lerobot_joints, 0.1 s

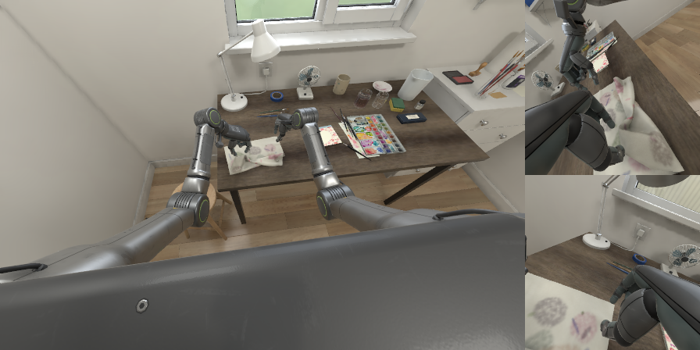R joints 29 5 86 14 -73 12, 744 -167 69, 2 25 -97, 100 3 3, 20, tips 18 29 148, 18 83 149, 7 52 88, -12 48 79, -25 46 71. L joints 36 -6 76 26 -92 -58, 669 24 60, 2 7 -100, -26 96 7, 21, tips 18 -29 148, 18 -83 149, 7 -51 88, -12 -48 77, -25 -46 70. Torso joints 765. Camera 124 -10 728, 51 -7 -86, -13 -99 0
{"right_j1.pos": 29.1, "right_j2.pos": 5.2, "right_j3.pos": 85.5, "right_j4.pos": 14.3, "right_j5.pos": -72.8, "right_j6.pos": 12.1, "right_grip.pos": 18, "right_thumb_x.pos": 17.7, "right_thumb_y.pos": 29.1, "right_thumb_z.pos": 147.7, "right_index_x.pos": 17.8, "right_index_y.pos": 82.8, "right_index_z.pos": 149.2, "right_middle_x.pos": 7.3, "right_middle_y.pos": 51.7, "right_middle_z.pos": 88.3, "right_ring_x.pos": -11.7, "right_ring_y.pos": 47.8, "right_ring_z.pos": 78.6, "right_little_x.pos": -25.4, "right_little_y.pos": 46.2, "right_little_z.pos": 71.2, "left_j1.pos": 36.2, "left_j2.pos": -5.9, "left_j3.pos": 76.3, "left_j4.pos": 26.3, "left_j5.pos": -91.8, "left_j6.pos": -57.5, "left_grip.pos": 18, "left_thumb_x.pos": 17.9, "left_thumb_y.pos": -28.6, "left_thumb_z.pos": 148.1, "left_index_x.pos": 18.0, "left_index_y.pos": -83.5, "left_index_z.pos": 149.4, "left_middle_x.pos": 7.4, "left_middle_y.pos": -51.3, "left_middle_z.pos": 87.6, "left_ring_x.pos": -11.6, "left_ring_y.pos": -48.0, "left_ring_z.pos": 77.5, "left_little_x.pos": -25.3, "left_little_y.pos": -46.2, "left_little_z.pos": 69.9, "t1.pos": 764.7}

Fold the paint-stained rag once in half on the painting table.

{"right_j1.pos": 31.3, "right_j2.pos": 5.9, "right_j3.pos": 80.1, "right_j4.pos": 16.2, "right_j5.pos": -70.6, "right_j6.pos": 8.9, "right_grip.pos": 18, "right_thumb_x.pos": 17.6, "right_thumb_y.pos": 29.3, "right_thumb_z.pos": 147.7, "right_index_x.pos": 17.5, "right_index_y.pos": 83.1, "right_index_z.pos": 149.2, "right_middle_x.pos": 7.1, "right_middle_y.pos": 51.9, "right_middle_z.pos": 87.5, "right_ring_x.pos": -11.7, "right_ring_y.pos": 47.9, "right_ring_z.pos": 78.2, "right_little_x.pos": -25.2, "right_little_y.pos": 46.2, "right_little_z.pos": 71.2, "left_j1.pos": 36.0, "left_j2.pos": -3.5, "left_j3.pos": 79.8, "left_j4.pos": 28.1, "left_j5.pos": -90.1, "left_j6.pos": -44.8, "left_grip.pos": 18, "left_thumb_x.pos": 17.9, "left_thumb_y.pos": -28.7, "left_thumb_z.pos": 148.1, "left_index_x.pos": 17.8, "left_index_y.pos": -82.5, "left_index_z.pos": 149.1, "left_middle_x.pos": 7.3, "left_middle_y.pos": -51.8, "left_middle_z.pos": 87.2, "left_ring_x.pos": -11.7, "left_ring_y.pos": -48.1, "left_ring_z.pos": 77.9, "left_little_x.pos": -25.3, "left_little_y.pos": -46.3, "left_little_z.pos": 70.8, "t1.pos": 764.7}
